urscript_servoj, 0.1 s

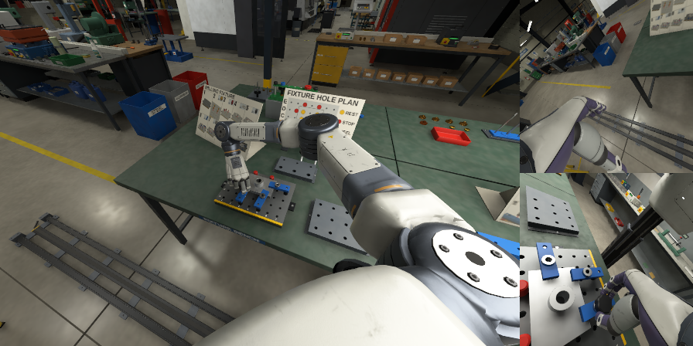R joints 82 24 -100 59 115 -102 -137, 543 -184 955, 0 0 -100, -99 15 0, 27, tips 15 26 124, 23 68 125, 6 68 124, -10 40 63, -21 39 57. L joints -7 74 45 119 80 -95 17, 412 464 1216, 0 0 -100, -100 0 0, 96, tips 15 12 123, 21 -106 124, 4 -106 125, -13 -107 122, -28 -104 102. Torso joints 785. Base. Head -28 47. Camera 121 -37 1497, 61 -32 -73, -47 -88 0
servoj([1.4239, 0.4226, -1.7438, 1.0271, 2.0122, -1.7771, -2.3950]) # right
rq_move(182) # right
set_thumb([0.015, 0.026, 0.124]) # right
set_index([0.023, 0.068, 0.125]) # right
set_middle([0.006, 0.068, 0.124]) # right
set_ring([-0.010, 0.040, 0.063]) # right
set_little([-0.021, 0.039, 0.057]) # right
servoj([-0.1305, 1.2964, 0.7841, 2.0771, 1.3950, -1.6549, 0.3050]) # left
rq_move(0) # left
set_thumb([0.015, 0.012, 0.123]) # left
set_index([0.021, -0.106, 0.124]) # left
set_middle([0.004, -0.106, 0.125]) # left
set_ring([-0.013, -0.107, 0.122]) # left
set_little([-0.028, -0.104, 0.102]) # left
set_torso([0.785])
set_base([0.000, 0.000, 0.0000])
set_head([-0.4850, 0.8126])

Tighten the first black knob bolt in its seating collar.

servoj([1.4275, 0.4400, -1.7482, 1.0354, 2.0461, -1.7463, -2.3354]) # right
rq_move(224) # right
set_thumb([0.018, 0.059, 0.111]) # right
set_index([0.021, 0.049, 0.119]) # right
set_middle([0.005, 0.051, 0.117]) # right
set_ring([-0.010, 0.040, 0.060]) # right
set_little([-0.020, 0.040, 0.055]) # right
servoj([-0.1297, 1.2970, 0.7856, 2.0772, 1.3962, -1.6567, 0.3052]) # left
set_base([0.000, 0.000, -0.0001])
